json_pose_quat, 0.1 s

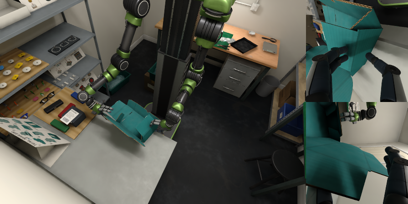R 536 -150 988, -2 100 -1, -4 1 100, 126, tips 0 -74 146, 12 74 147, -12 74 147. L 412 120 884, 15 -69 -70, 4 72 -70, 42, tips 0 30 146, 12 -30 147, -12 -28 147. Base. Camera 959 331 1979, -55 -24 -80, -48 88 6
{"right": {"position": [0.536, -0.150, 0.988], "rotation": [0.009, -0.020, 0.712, 0.702], "gripper": 0.126, "thumb": [0.000, -0.074, 0.146], "index": [0.012, 0.074, 0.147], "middle": [-0.012, 0.074, 0.147]}, "left": {"position": [0.412, 0.120, 0.884], "rotation": [0.078, -0.010, 0.923, -0.377], "gripper": 0.042, "thumb": [0.000, 0.030, 0.146], "index": [0.012, -0.030, 0.147], "middle": [-0.012, -0.028, 0.147]}, "base": [0.000, 0.000, 0.000]}

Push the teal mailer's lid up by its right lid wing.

{"right": {"position": [0.542, -0.191, 0.972], "rotation": [0.087, -0.013, 0.753, 0.653], "thumb": [0.000, -0.071, 0.146], "index": [0.012, 0.071, 0.147], "middle": [-0.012, 0.071, 0.147]}, "left": {"position": [0.412, 0.120, 0.882], "rotation": [0.079, -0.010, 0.924, -0.374], "gripper": 0.039, "thumb": [0.000, 0.030, 0.145], "index": [0.012, -0.024, 0.146]}}
